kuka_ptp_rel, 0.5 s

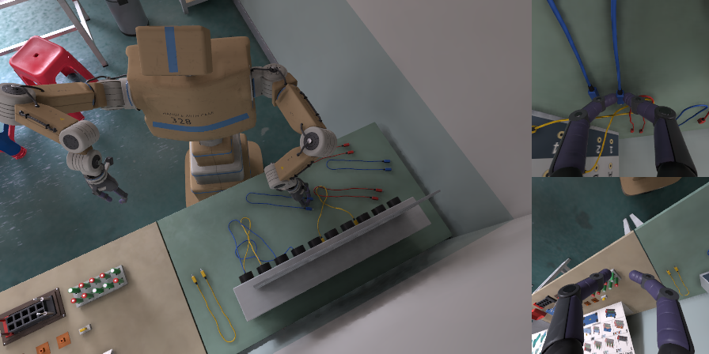R joints 148 39 -122 120 -75 28 89, 370 -299 1083, 20 -5 -98, 26 97 0, 25, tips 0 -21 146, 0 21 146. L joints 104 26 -139 111 -73 -15 160, 361 401 823, 12 49 -87, -97 23 0, 6, tips 0 12 145, 0 -11 146. Torso joints 483. Base. Camera 730 169 2144, -34 4 -94, 11 99 1

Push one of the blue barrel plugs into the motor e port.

R: PTP_REL {A1 -0.03, A2 -0.03, A3 -0.01, A4 -0.06, A5 0.01, A6 0.00, A7 -0.04}
R: GRIP(25.4)
L: PTP_REL {A1 7.28, A2 2.40, A3 2.47, A4 5.37, A5 -4.26, A6 4.81, A7 0.14}
L: GRIP(0.0)
L: SET_thumb({thumb_x 0.0, thumb_y -1.0, thumb_z -0.6})
L: SET_index({index_x 0.0, index_y 0.9, index_z -1.0})
